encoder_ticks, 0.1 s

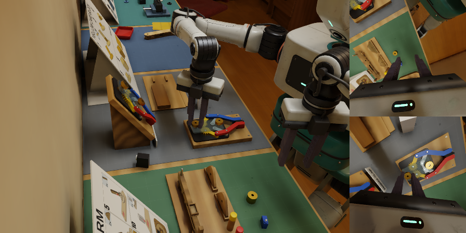R joints 93 58 -79 124 -81 100 35, 365 -229 58, 0 0 -100, -53 85 0, 24. L joints 109 32 -78 115 115 -103 -40, 334 97 158, 0 0 -100, -78 62 0, 50. Torso joints 206. Base. Camera 883 331 700, -47 -61 -64, -81 58 5
3103,2704,1148,3458,1121,3188,2451,24,3292,2407,1165,3357,3359,879,1589,50,206,0,0,2048

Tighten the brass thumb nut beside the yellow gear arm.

3105,2704,1145,3457,1122,3187,2672,20,3292,2407,1165,3357,3359,879,1589,50,206,0,0,2048
